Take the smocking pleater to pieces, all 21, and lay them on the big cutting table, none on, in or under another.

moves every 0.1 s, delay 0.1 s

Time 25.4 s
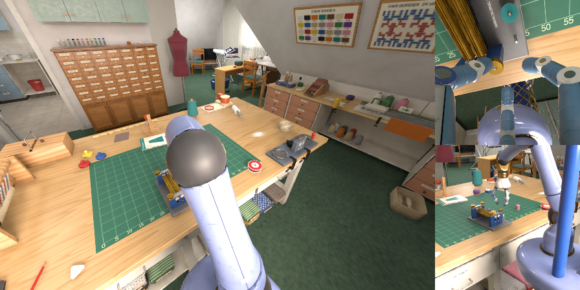C537 R468637368500600502597501474042t500471647i525515646m474515647e492543297

R494500491500518500500
R495500493500515500500
R496499495500511500500
R498499497500506500500
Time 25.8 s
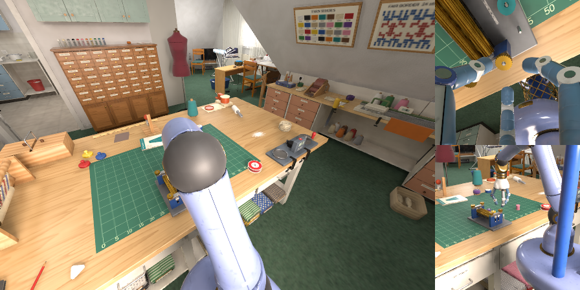C537 R466637365500600502588501453042t500471647i525515646m474515647e492543294

hold
hold
hold
R500504500
R499507500
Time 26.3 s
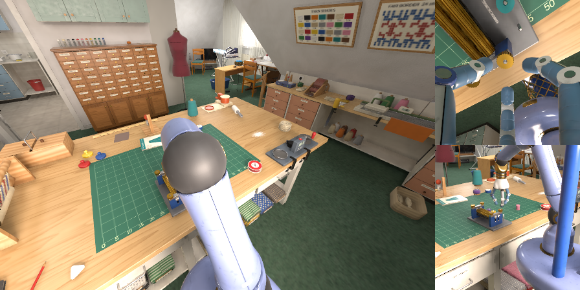C537 R466637365500600502588501452042t500471647i525515646m474515647e491543294

R499510501
R499512501
R500512500
R500511500
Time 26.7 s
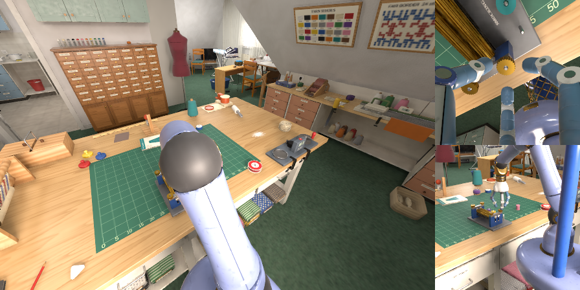C537 R466642365500600502588501452042t500471647i525515646m474515647e490544296

R500508500500500500500
R500506500
hold
R500501500
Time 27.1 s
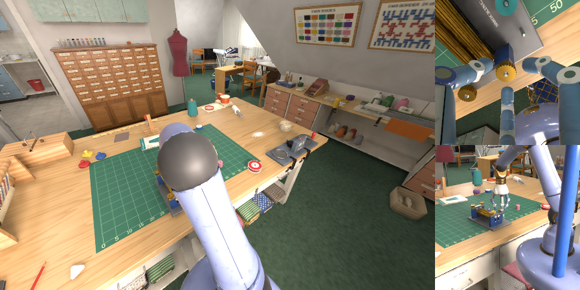C537 R466645365500600502588501452042t500471647i525515646m474515647e489544297

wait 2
R499500501t500506499i496497500m505497499
hold
Rt500506500m505497500
R500499500t500505500i496498500m504498500
